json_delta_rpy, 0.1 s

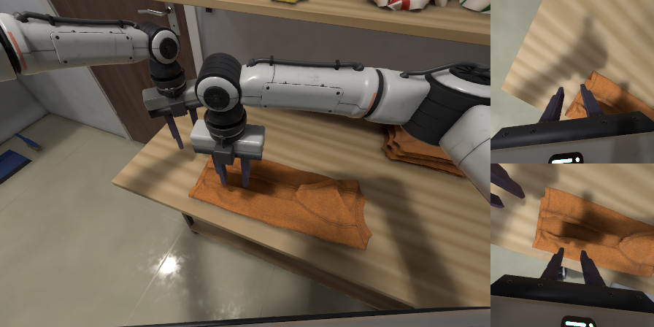R 430 6 877, 5 -4 -100, -23 -97 3, 42. L 569 131 871, 1 -2 -100, 30 -96 2, 42. Base. Head -3 52. Camera 146 -4 1294, 62 -3 -78, -5 -100 0

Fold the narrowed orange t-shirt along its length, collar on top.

{"right": {"position": {"x": 1.4, "y": 12.3, "z": -1.1}, "rotation": {"roll": -0.3, "pitch": -0.2, "yaw": -0.9}}, "left": {"position": {"x": 3.2, "y": -7.6, "z": -1.4}, "rotation": {"roll": 0.0, "pitch": 0.0, "yaw": -3.4}}}
